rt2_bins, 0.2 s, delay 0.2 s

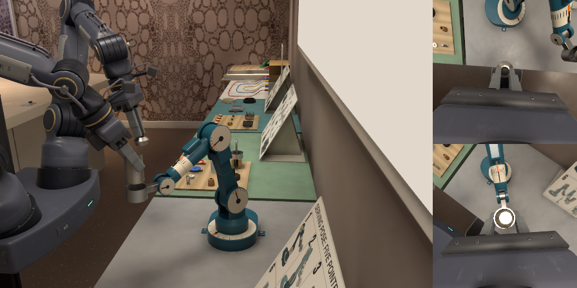R 398 -136 1143, 38 34 -86, 66 -75 0, 39. L 338 73 1153, 24 0 -97, 1 -100 0, 16. Base. Camera 708 -935 1443, -15 94 -30, 99 15 -3

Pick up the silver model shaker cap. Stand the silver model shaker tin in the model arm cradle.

0 128 128 121 128 128 128 185 128 128 128 128 128 128 235 128 128 128
